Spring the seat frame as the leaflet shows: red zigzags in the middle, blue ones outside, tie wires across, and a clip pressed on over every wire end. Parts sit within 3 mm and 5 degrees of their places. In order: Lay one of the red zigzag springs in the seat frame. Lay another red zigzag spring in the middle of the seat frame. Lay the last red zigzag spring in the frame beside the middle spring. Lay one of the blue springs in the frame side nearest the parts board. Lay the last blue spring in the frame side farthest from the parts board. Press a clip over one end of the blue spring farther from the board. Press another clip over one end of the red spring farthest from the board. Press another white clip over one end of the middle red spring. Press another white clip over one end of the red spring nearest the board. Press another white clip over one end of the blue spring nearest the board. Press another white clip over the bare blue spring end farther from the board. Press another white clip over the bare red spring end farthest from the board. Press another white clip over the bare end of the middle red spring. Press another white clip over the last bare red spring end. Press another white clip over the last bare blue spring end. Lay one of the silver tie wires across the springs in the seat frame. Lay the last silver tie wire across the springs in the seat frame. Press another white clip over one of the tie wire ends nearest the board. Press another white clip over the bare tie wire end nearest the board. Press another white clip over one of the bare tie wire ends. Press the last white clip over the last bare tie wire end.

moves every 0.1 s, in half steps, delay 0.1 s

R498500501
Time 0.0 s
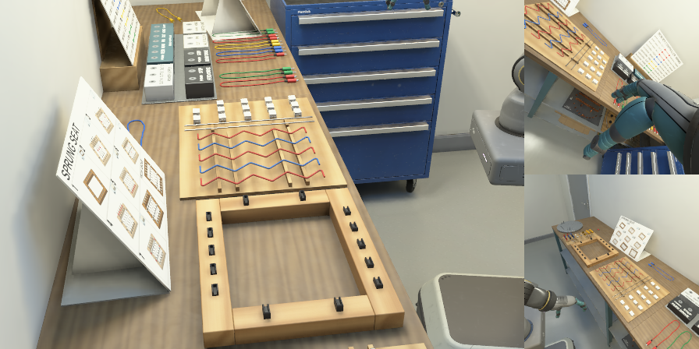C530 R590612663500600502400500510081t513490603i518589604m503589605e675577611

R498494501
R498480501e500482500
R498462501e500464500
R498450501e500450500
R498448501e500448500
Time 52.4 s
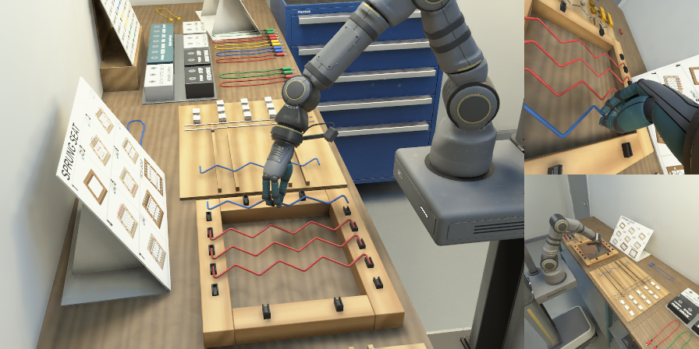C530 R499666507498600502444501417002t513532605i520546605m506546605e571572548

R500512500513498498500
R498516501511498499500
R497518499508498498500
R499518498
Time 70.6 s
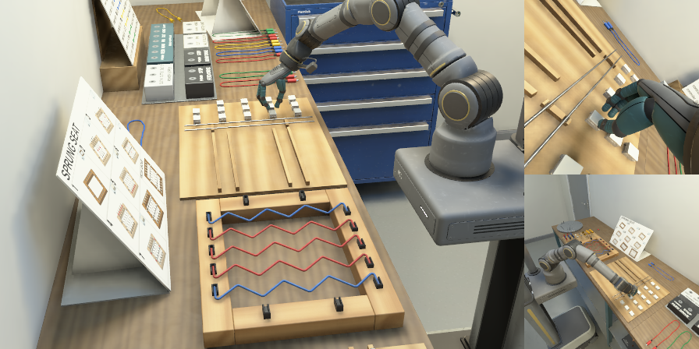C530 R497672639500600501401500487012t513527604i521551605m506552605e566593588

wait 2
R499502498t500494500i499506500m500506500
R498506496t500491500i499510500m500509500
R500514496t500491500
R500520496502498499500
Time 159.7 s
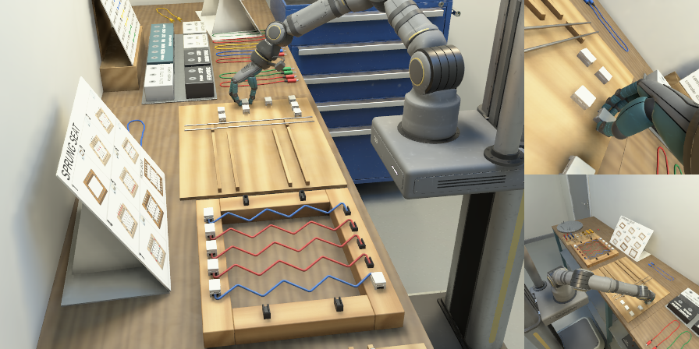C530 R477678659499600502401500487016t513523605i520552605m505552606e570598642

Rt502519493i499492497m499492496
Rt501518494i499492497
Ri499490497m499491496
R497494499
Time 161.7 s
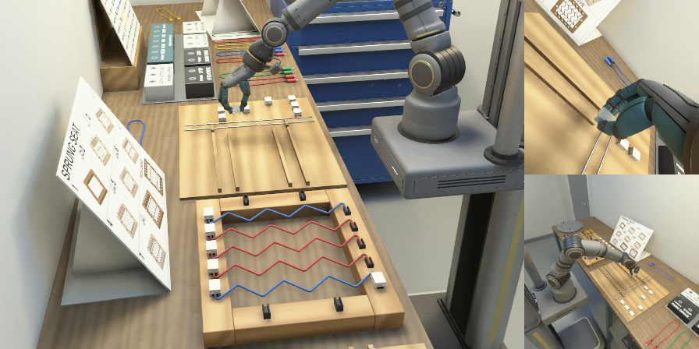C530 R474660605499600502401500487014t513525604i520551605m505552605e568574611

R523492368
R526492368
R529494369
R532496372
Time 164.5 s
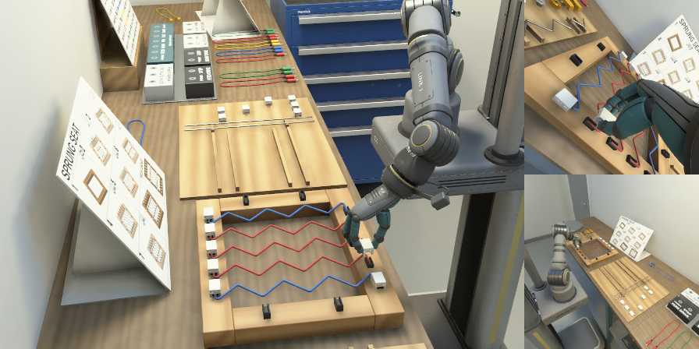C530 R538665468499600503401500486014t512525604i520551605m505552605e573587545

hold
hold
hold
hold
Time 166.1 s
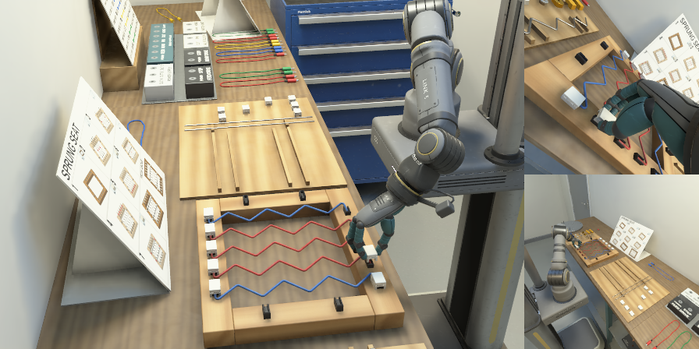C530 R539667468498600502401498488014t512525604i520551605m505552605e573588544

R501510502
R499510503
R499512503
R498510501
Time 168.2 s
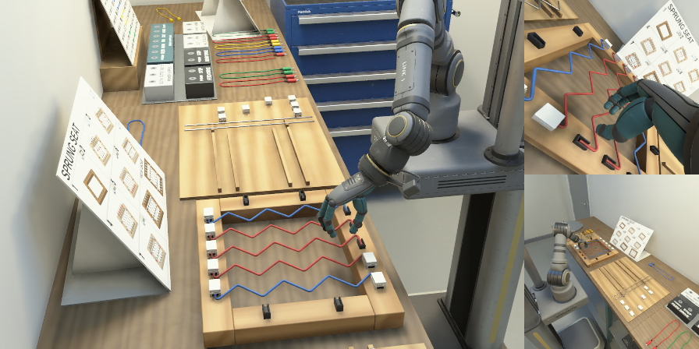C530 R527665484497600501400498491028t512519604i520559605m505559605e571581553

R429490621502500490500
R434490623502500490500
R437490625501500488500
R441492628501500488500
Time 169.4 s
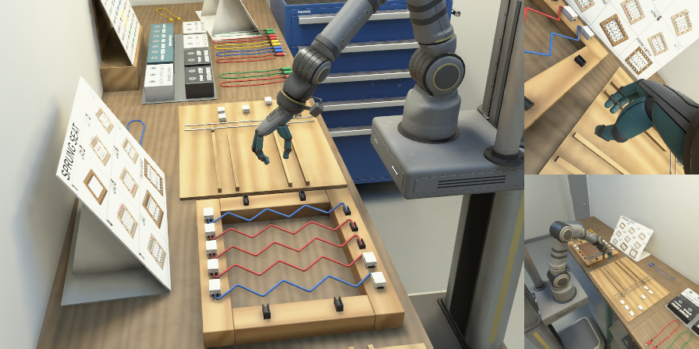C530 R497662549514599503402515490031t512518604i520561605m505561605e574568583

R470498636
R474500636501498502500
R477500637502498504500
R478500639501498506500
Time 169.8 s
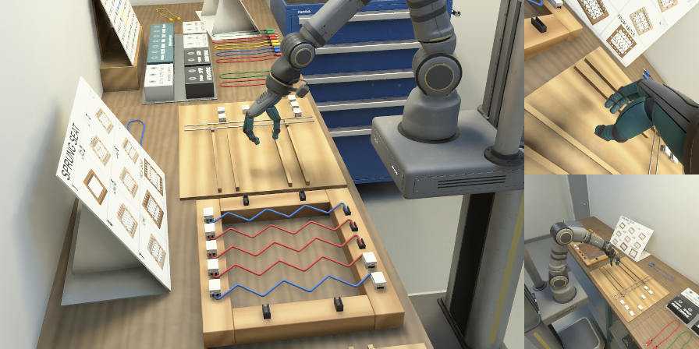C530 R492662573514599503402515489031t512518604i520561605m505561605e574567589

R481500641501498506500
R484502642499498507500
R488504642500498509500e499510561
R494508640500498509500
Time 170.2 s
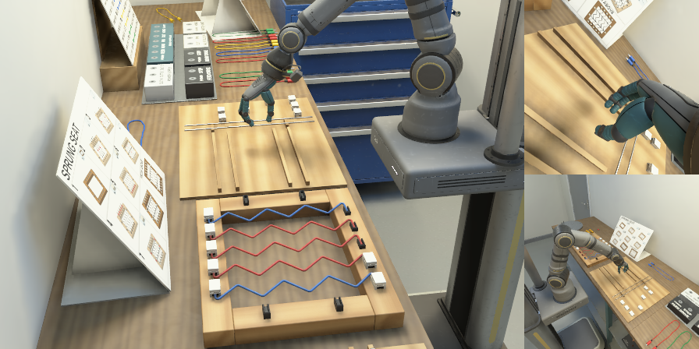C530 R489662597511599503401511488031t512518604i520561605m505561605e574568596

R498506640501498511500
R500506639499500512500
R505508639498500510500
R508510637500500509500
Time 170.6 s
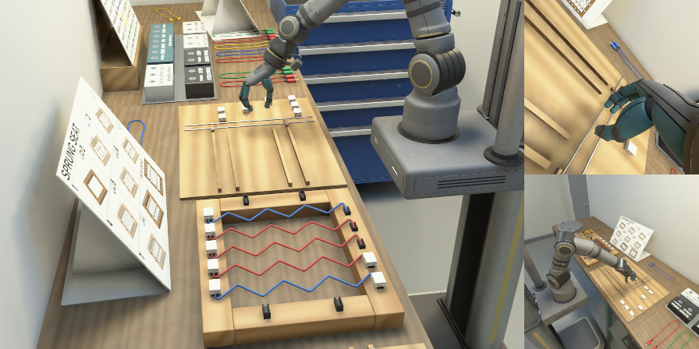C530 R488663621504600502401505488031t512518604i520561605m505561605e574570608

R513514637
R516516635501498506500
R520520624
R521522613
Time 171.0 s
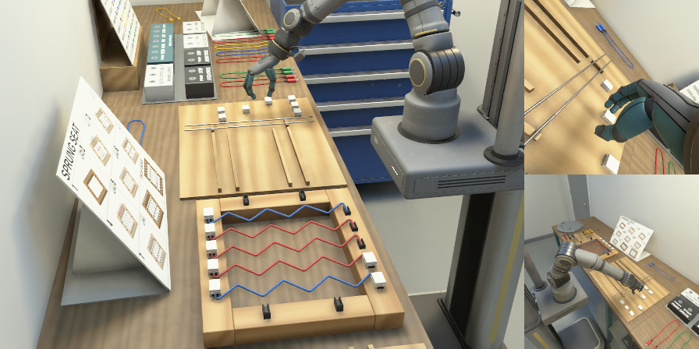C530 R490666644500600502401501487031t512518604i520561605m505561605e576576621

R521526590
R518528572
R512526546
R508522525
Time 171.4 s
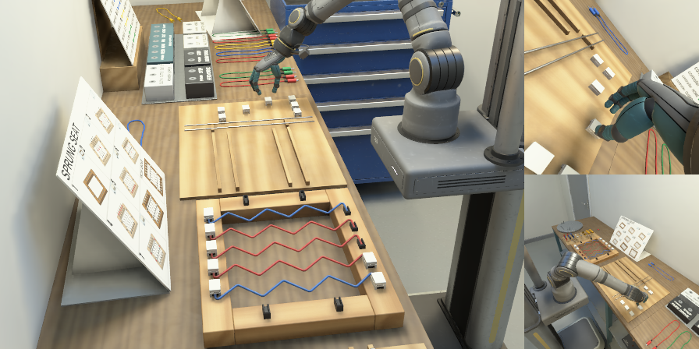C530 R494670660500600502401500486031t512518604i520561605m505561605e577582631

R503514510
hold
hold
hold
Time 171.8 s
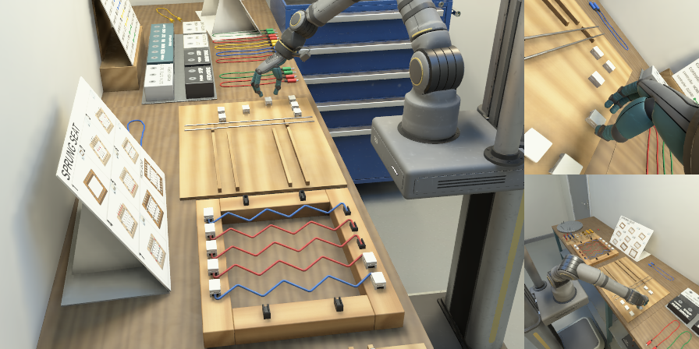C530 R494672662500600502401500486031t512518604i520561605m505561605e577584633

R499500498
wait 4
R499500498
hold
hold
R499500498
hold
hold
R500504500
R500508500
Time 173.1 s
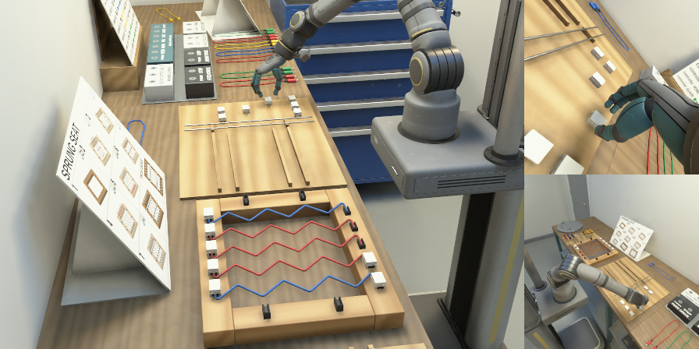C530 R494672661500600502401500486031t512518604i520561605m505561605e577584633

R500516500498502501500
R499520498
R499522498
R499518498
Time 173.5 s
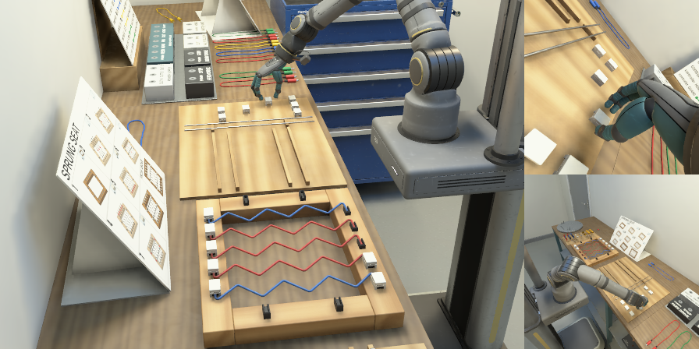C530 R494675661499600502401500487031t512518604i520561605m505561605e577585634

R500514500
R500508500
hold
R497502499
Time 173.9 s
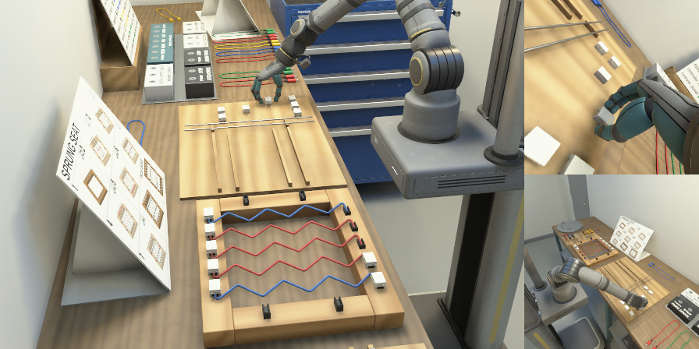C530 R494678661499600502401500487031t512518604i520561605m505561605e576586635

hold
hold
R500500500
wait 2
Rt501506500i500496500m500495500
hold
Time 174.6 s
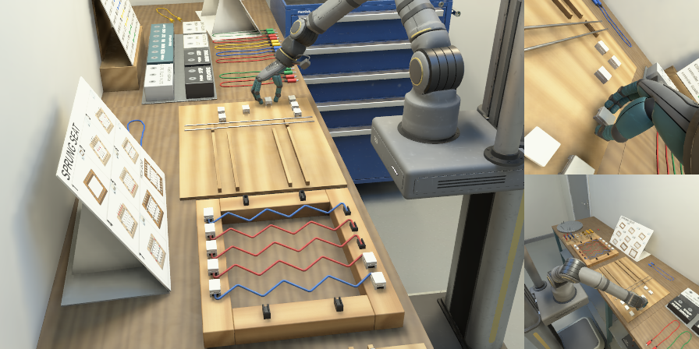C530 R494678661499600502401500487031t512518604i520561605m505561605e576587636

Rm500495500
Rt500504500i500496500m500495500
Rt500504500i500496500m500495500
Ri500496500m500495500
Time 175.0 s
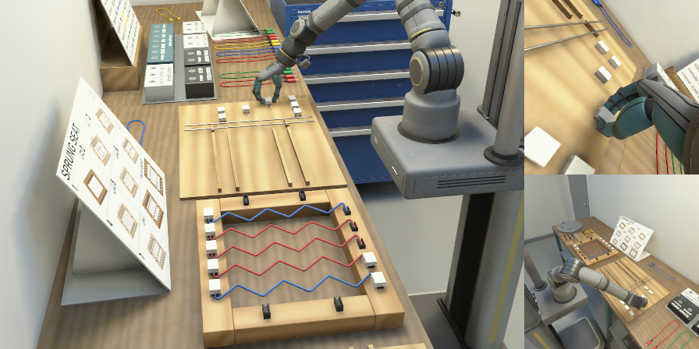C530 R494678661499600502401500487020t513523604i520557605m505555605e576587636

Rt500499500i500496500m500499500
Rt500501499i500501500m500499499
Rt500509498i500498499m500496498
Rt501517495i499495498m500493497
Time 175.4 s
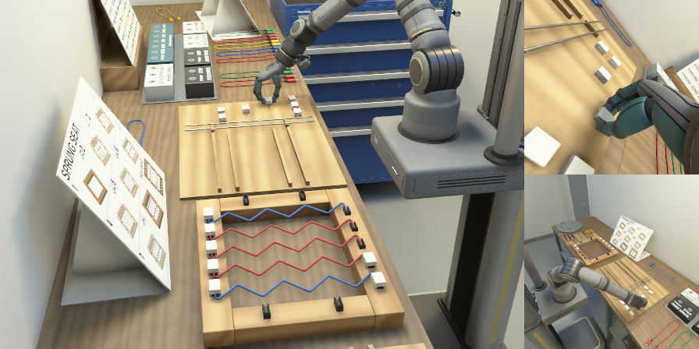C530 R494678661499600502401500487017t513523605i520553605m505553606e576587636

Rt502520493i499491497m499491496
Rt502518494m499490496
hold
hold
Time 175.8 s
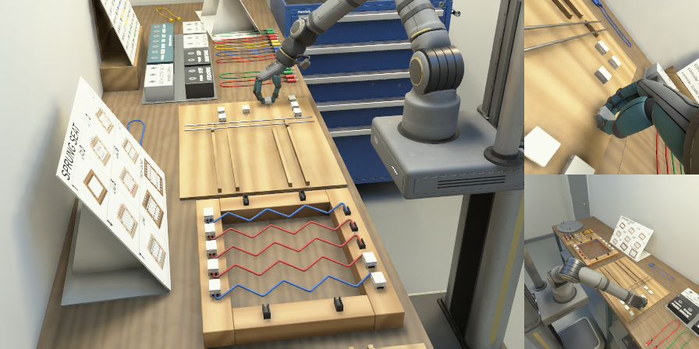C530 R494678661499600502401500487014t513527604i520554605m505553605e576587636

R500496500t501517494
R500490500
R498478496
R496464491
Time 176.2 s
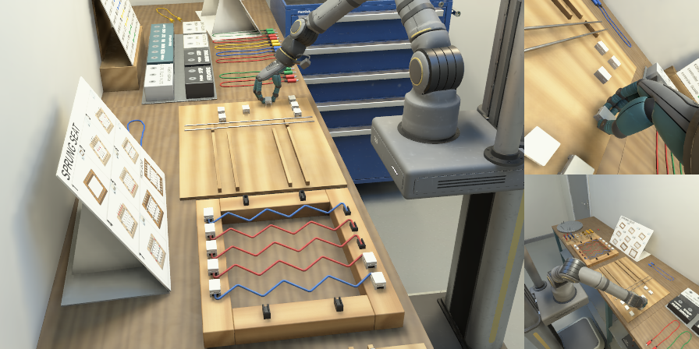C530 R494677661499600502401500487014t513526604i520553605m505552605e576586635

R489454474
R484450450
R478450424
R474454399499500498500
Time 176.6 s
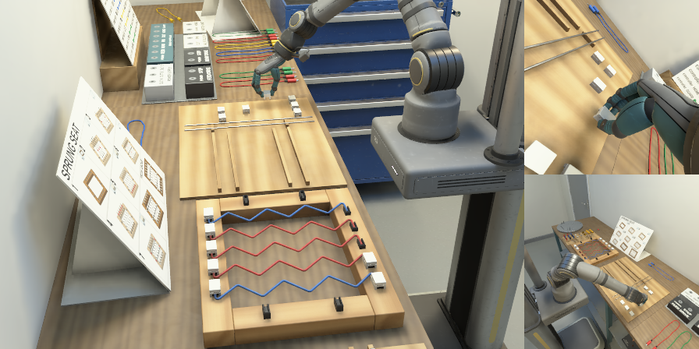C530 R493670658499600502401500487014t513526604i520553605m505552605e577582631

R477460382500500496500
R480466371501500493500
R485472367501500493500
R487478363500500491500
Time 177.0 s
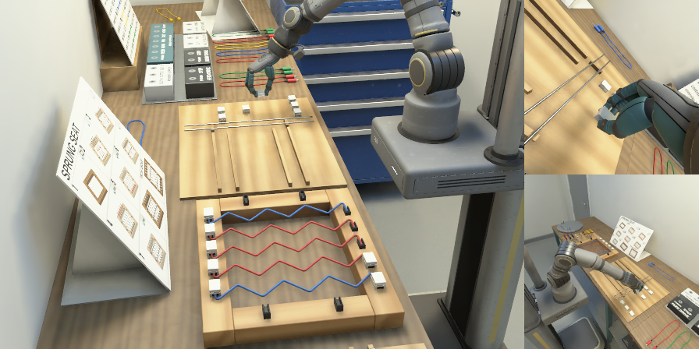C530 R489663639501600502401502487014t513526604i520553605m505552605e576574619

R492484363501500488500
R495486361501500488500
R500488361501500488500
R504488361501500488500
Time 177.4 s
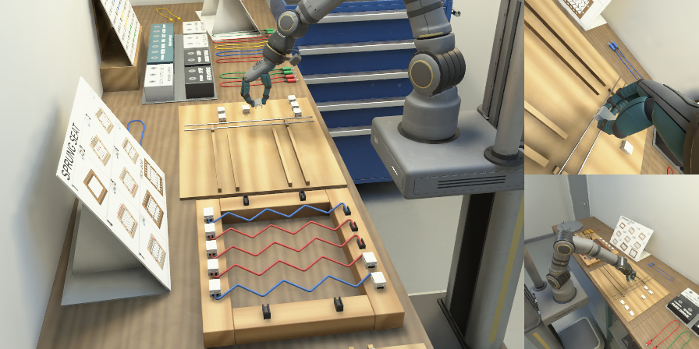C530 R488660615507600503401508488014t513526604i520553605m505552605e575569605

R510490363501500488500
R512492364500500491500
R517494364501500493500
R521496364500500496500
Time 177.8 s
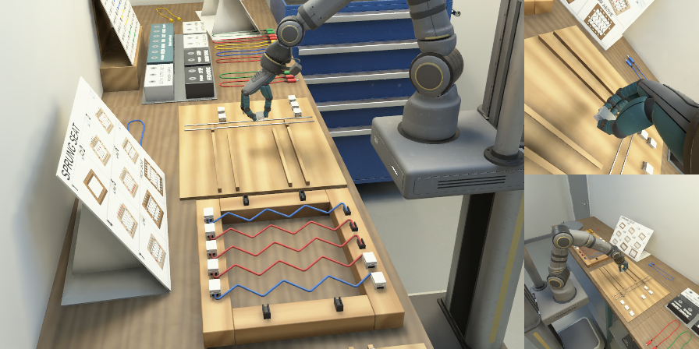C530 R490658591514599504402514488014t513526604i520553605m505552605e576567596

R524494365
R529496365
R534498367
R537498368499500503500
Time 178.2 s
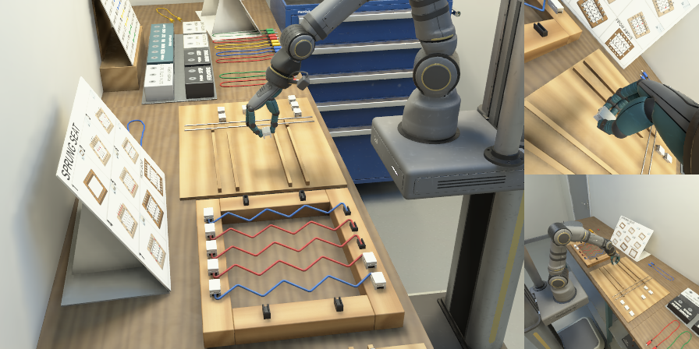C530 R494657567516599504402516488014t513526604i520553605m505552605e577567590

R542500369498500505500
R546500369497500508500
R552502371496500509500
R555502374496500511500
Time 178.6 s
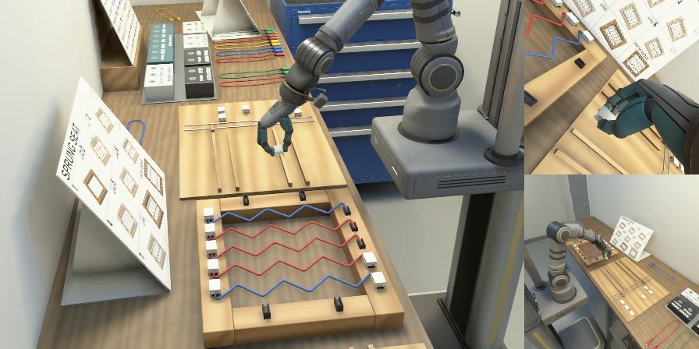C530 R501658544513599504402513487014t513526604i520553605m505552605e577567585

R558502375496500511500
R562504377497500513500
R564506378496502511500
R568508381498502510500e473518451
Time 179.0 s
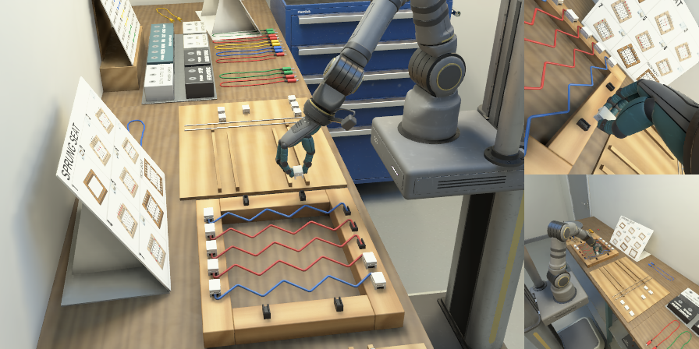C530 R511658522507600503401507487014t513526604i520553605m505552605e576568579

R571508382498500510500
R572510385497500508500
R573514392498500505500
R571516402497500504500
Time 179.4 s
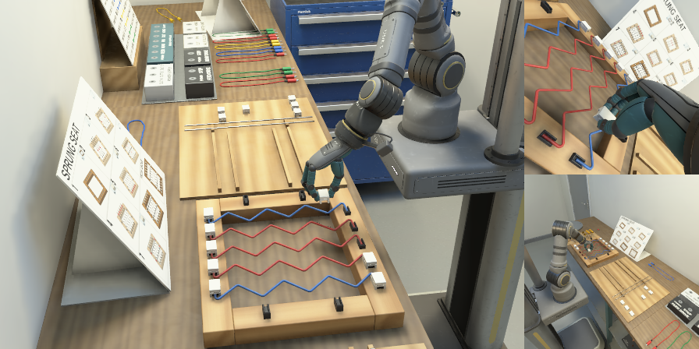C530 R523660501501600502401501487014t513526604i520553605m505552605e571572569

R563520417499500503500
R552520434
R538522454
R525520474t500517494
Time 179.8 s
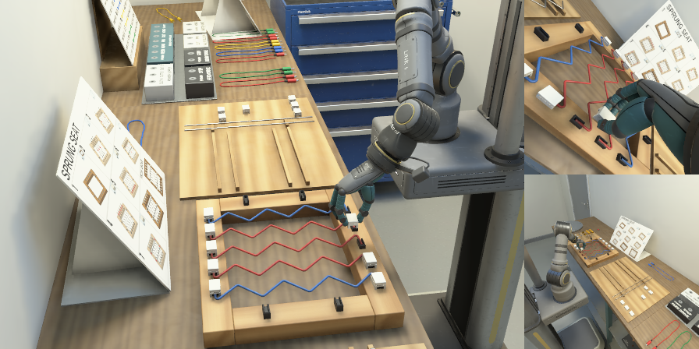C530 R534663486499600502401499488014t513526604i520553605m505552605e570578558

R513514487
R504508496
hold
hold
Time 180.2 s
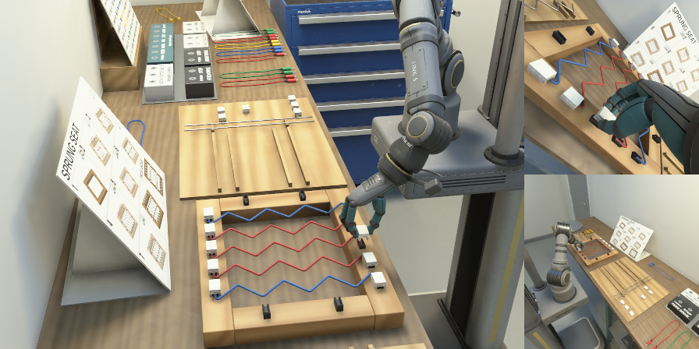C530 R538666482499600502401499488014t513526604i520553605m505552605e569580555

hold
hold
R499498503
hold
R498498505
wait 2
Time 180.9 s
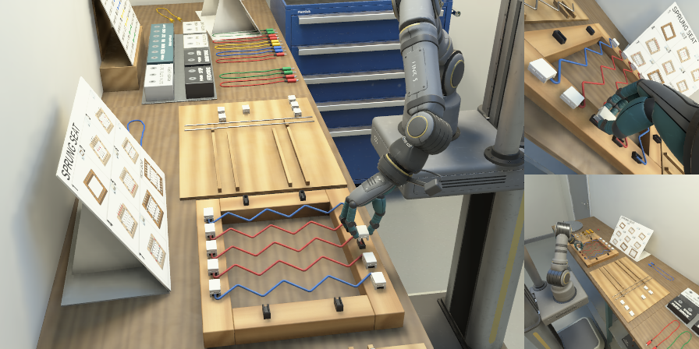C530 R538666482499600502401499488014t513526604i520553605m505552605e569580555

R499498503
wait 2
R500500500
R500504500501498502500
R500508500501496502500
R500510500502494504500
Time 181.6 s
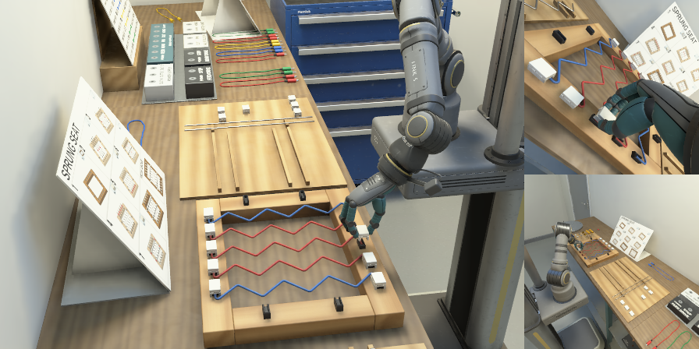C530 R538666482498600502401499487014t513526604i520553605m505552605e569580555

R500510500502494504500
R498512501
R498512501
R499512503
